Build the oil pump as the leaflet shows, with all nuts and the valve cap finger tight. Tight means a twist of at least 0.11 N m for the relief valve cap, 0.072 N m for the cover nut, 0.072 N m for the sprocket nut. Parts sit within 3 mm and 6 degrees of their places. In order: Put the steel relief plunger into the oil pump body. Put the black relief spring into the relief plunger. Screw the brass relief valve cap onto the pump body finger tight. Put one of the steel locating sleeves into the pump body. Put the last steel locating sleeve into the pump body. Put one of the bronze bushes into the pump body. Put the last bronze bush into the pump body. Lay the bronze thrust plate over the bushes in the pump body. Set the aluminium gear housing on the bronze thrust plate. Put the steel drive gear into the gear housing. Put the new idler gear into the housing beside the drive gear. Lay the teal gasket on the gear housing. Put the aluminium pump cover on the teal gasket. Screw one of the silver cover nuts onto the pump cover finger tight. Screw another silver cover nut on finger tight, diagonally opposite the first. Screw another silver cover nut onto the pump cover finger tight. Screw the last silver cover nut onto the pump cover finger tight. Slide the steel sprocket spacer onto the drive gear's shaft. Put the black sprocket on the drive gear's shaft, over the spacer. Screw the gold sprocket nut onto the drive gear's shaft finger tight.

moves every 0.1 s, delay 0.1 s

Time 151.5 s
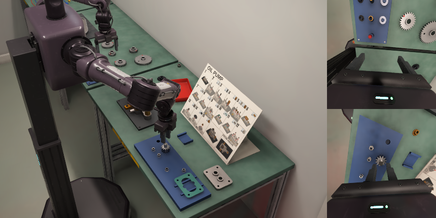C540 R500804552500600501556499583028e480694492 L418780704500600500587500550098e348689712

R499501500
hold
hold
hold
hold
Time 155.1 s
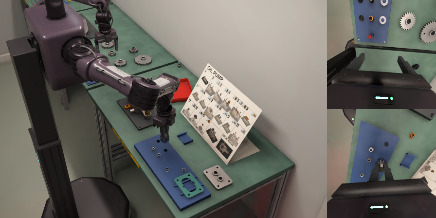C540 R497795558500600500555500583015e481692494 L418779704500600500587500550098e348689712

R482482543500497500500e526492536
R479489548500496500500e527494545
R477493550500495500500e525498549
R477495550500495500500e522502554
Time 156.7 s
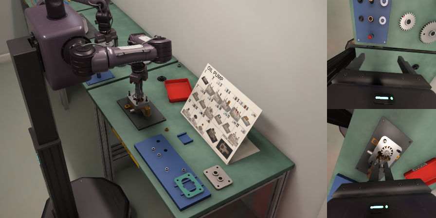C540 R466796631500600499537501593015e493698569 L418780705500600500587500550098e348690712

R499507499
R499502498
hold
hold
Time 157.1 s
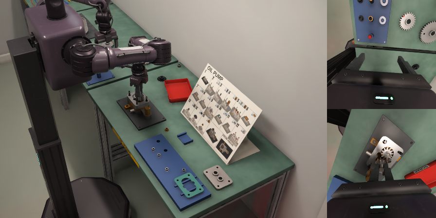C540 R466799631500600499536501593015e492699570 L418780705500600500587500550098e348690712

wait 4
R500498498
hold
R500499498
hold
hold
hold
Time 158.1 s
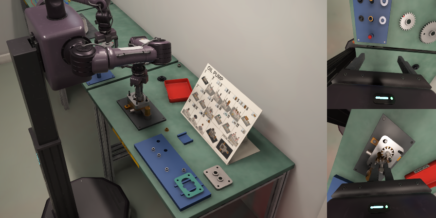C540 R466799631500600499536501593015e493699570 L418780705500600500587500550098e348690712

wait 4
R499499498
R497499498501500499500
R497501499
R498503499501500500500
R499504499
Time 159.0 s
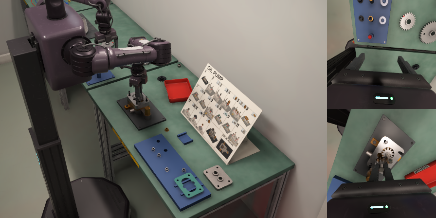C540 R466799631500600500536500593015e492699570 L418780705500600500587500550098e348690712

R500504498
R500504498
R499504499
R499504499
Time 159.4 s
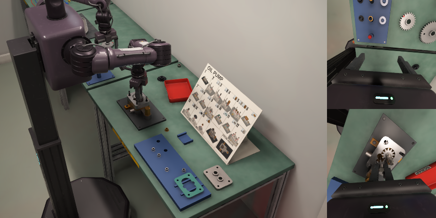C540 R466802631500600500536500593015e492701570 L418780705500600500587500550098e348690712

R500504499
R500505498
R500505498
R499504498
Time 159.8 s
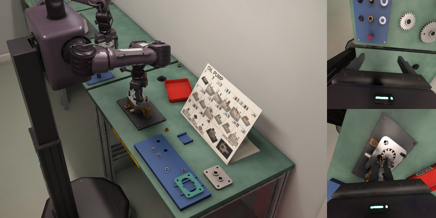C540 R466804631500600500536500593015e492702570 L418780705500600500587500550098e348690712

R499504499
hold
hold
R500500498500500500510
R500500498500500500509
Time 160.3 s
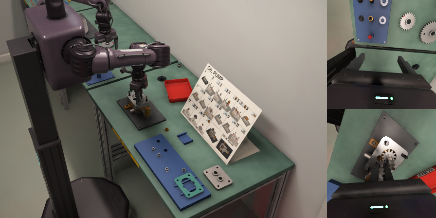C540 R466806631500600500536500593015e492703570 L418780705500600500587500550098e348690712

hold
hold
hold
R499494499
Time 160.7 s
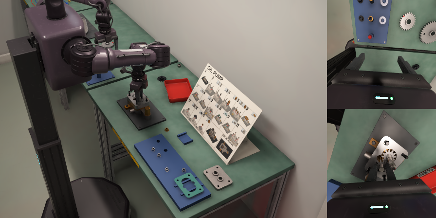C540 R466806631500600500536500593024e492703570 L418780705500600500587500550098e348690712

R499487499e501492500
R500480495500501500500e503486497
R502476490
R508477481500502500500
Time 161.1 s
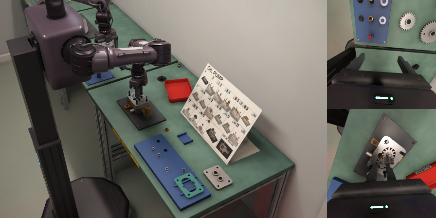C540 R466798629500600500537500593024e493698568 L418780705500600500587500550098e348689712

R512482471500504500508
R516490460500506500500
R520498453500507500520
R521502450500507500500
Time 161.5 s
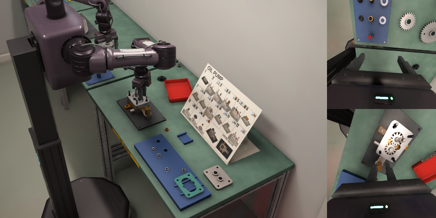C540 R473794613500600500545499589024e498695550 L418780705500600500587500550098e348689712

R521504450500507500532e502495451
R521504450500507500500
R521504450500507500529
R521505450500508500500
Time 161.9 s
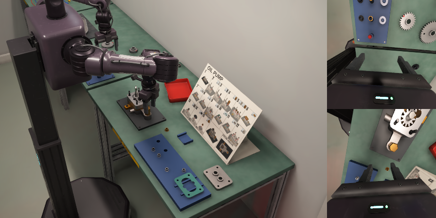C540 R482795594500600501553499585060e498694533 L418780705500600500587500550098e348689712

R522505450500508500513
R521505450500507500500
R521504450500507500512e480495456
R521505450500507500500
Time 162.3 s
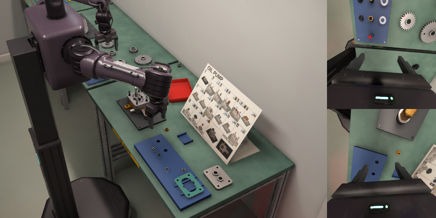C540 R492798569500600501564499577092e489692504 L418780704500600500587500550098e348690712

R521505451500507500510
R521505450499507500500
R521505450499507500507
R521505450500508500500
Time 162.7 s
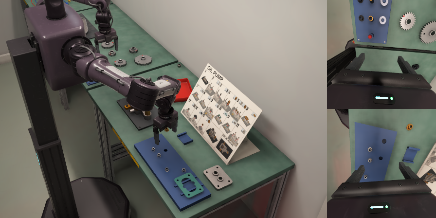C540 R502800547500600500572500570109e477693488 L418780704500600500587500550098e348690712

R521504451500508500500
R521504451500507499500
R521505451500507499500
R521505451500507500500
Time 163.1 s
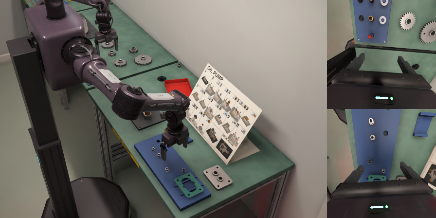C540 R512803525500600501579499561109e467693480 L418780704500600500587500550098e348690712

R521504451499507500500
R520505454499507500500
R518508459500506500500
R513510468500505499500
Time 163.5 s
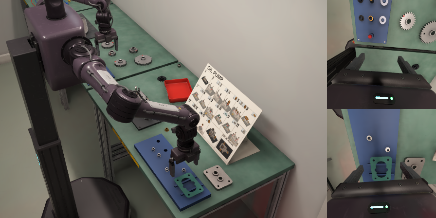C540 R521806505499600501585500552109e465694479 L418780704500600500587500550098e348690712

R508510478500504499500
R504509489
R501507497
hold
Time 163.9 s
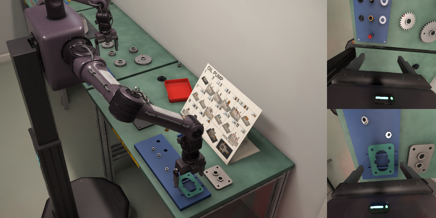C540 R524810499500600501587500549109e467694480 L418780704500600500587500550098e348690712

R499500500
hold
hold
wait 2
R498499501
